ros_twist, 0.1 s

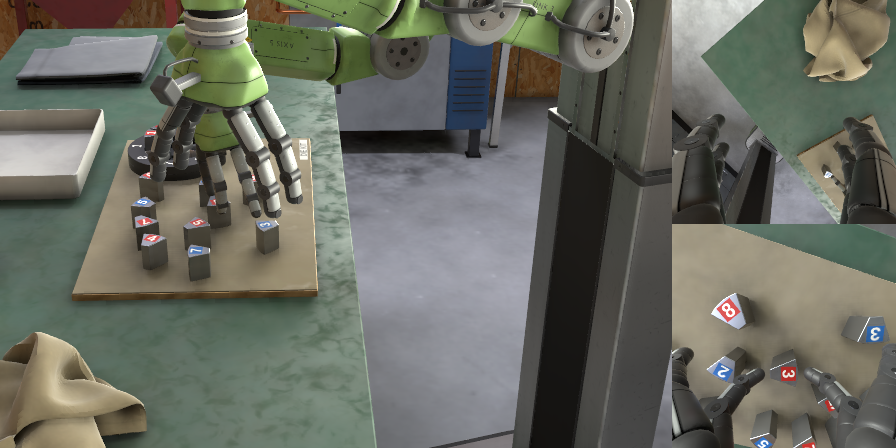R 476 -151 60, -11 0 -99, -5 100 0, 126, tips 18 -98 131, 18 104 128, -18 31 147, -18 -31 147. L 565 301 301, 0 0 -100, 64 -77 0, 126, tips 18 74 147, 18 -74 147, -18 -74 147, -18 74 147. Base. Camera 737 1212 739, -27 -84 -47, -95 30 1

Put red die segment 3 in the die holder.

right_twist: {linear: {x: 0.001, y: 0.000, z: -0.012}, angular: {x: 0.00, y: 0.00, z: 0.00}}
right_gripper: {position: 0.126}
right_thumb: {thumb_x: 0.000, thumb_y: 0.000, thumb_z: 0.000}
right_index: {index_x: 0.000, index_y: 0.000, index_z: 0.000}
right_middle: {middle_x: 0.000, middle_y: 0.000, middle_z: 0.000}
right_ring: {ring_x: 0.000, ring_y: 0.000, ring_z: 0.000}
left_twist: {linear: {x: 0.000, y: 0.000, z: 0.000}, angular: {x: 0.00, y: 0.00, z: 0.00}}
left_gripper: {position: 0.126}
left_thumb: {thumb_x: 0.000, thumb_y: 0.000, thumb_z: 0.000}
left_index: {index_x: 0.000, index_y: 0.000, index_z: 0.000}
left_middle: {middle_x: 0.000, middle_y: 0.000, middle_z: 0.000}
left_ring: {ring_x: 0.000, ring_y: 0.000, ring_z: 0.000}
cmd_vel: {linear: {x: 0.000, y: 0.000}, angular: {z: 0.00}}
